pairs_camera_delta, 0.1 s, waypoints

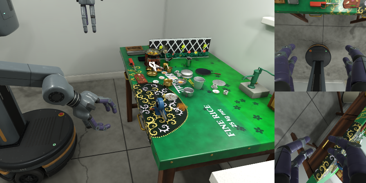R -133 112 802, 53 44 72, 36 -89 28, 55, tips 22 -40 176, 22 34 176, -22 34 176, -22 -34 176. L -265 -371 1025, 0 84 55, 20 53 -82, 151, tips 22 88 176, 22 -88 176, -22 -88 176, -22 88 176. Camera 1268, 0 -84 -54

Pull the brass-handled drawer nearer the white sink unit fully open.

R: position x=+15 y=+4 z=+14 rotation rx=+7.5 ry=+10.9 rz=+0.4 grip=-29 thumb thumb_x=+0 thumb_y=+11 thumb_z=-2 index index_x=+0 index_y=-14 index_z=-4 middle middle_x=+0 middle_y=-14 middle_z=-4 ring ring_x=+0 ring_y=+14 ring_z=-4 | L: position x=+0 y=+0 z=+0
